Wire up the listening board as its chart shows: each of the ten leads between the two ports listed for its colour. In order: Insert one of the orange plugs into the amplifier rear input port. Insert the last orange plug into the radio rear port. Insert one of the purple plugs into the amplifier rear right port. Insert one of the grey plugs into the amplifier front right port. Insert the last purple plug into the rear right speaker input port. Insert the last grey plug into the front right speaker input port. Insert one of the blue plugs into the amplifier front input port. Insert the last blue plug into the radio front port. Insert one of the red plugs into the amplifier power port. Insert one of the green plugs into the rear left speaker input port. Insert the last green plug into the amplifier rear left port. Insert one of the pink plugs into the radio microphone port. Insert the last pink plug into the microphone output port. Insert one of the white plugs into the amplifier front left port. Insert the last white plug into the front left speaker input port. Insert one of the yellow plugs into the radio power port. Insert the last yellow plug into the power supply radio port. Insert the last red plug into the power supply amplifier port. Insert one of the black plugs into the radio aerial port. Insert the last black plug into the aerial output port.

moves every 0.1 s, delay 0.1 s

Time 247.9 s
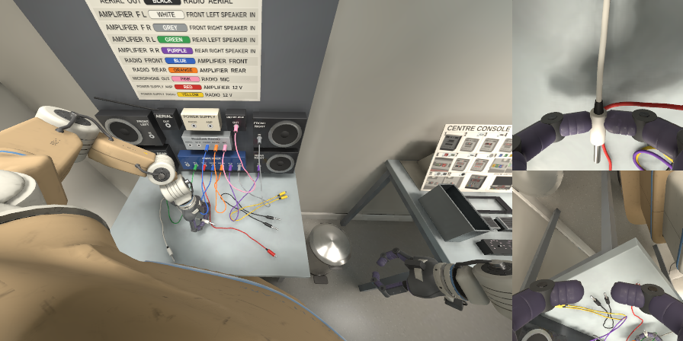C550 R582635274467590529434500425020t500481630i500518631e634551212 L446668322516599496525500597007t500513629i500489630e398557320 E526550

L464478502501482503500
L456473504500473504500
L460473505498467504500t500492496i500513493
L468476507497465503500t500491495i500515491
L475479510496463501500t500489494i500518489
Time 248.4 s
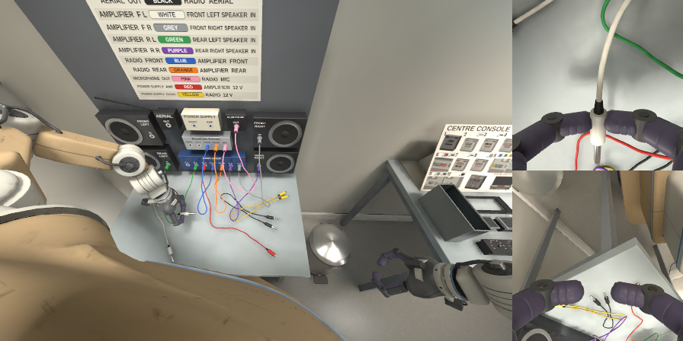C550 R582635274467590529434500425020t500481630i500518631e635551212 L428657324511599501481501598007t500512629i500489630e385548311 E526550

L480481512496463500500t500488492i500520487
L483482515495464499500t500486491i500521485
L486482518495464497500t500485490i500523483
L491483519496464495500
L495486520496465492500
